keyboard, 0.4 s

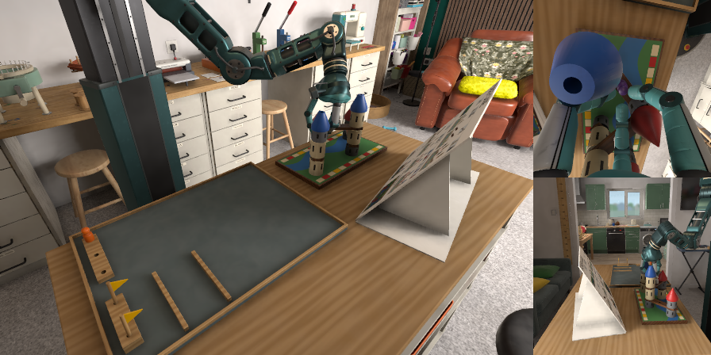R 151 349 758, -17 99 -2, -28 -3 96, 21, tips 0 -19 152, 16 9 152, -16 9 152. Base. Camera 470, -1 56 83, 100 2 0

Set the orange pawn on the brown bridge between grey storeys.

> d17 r92 w1 k1 l5
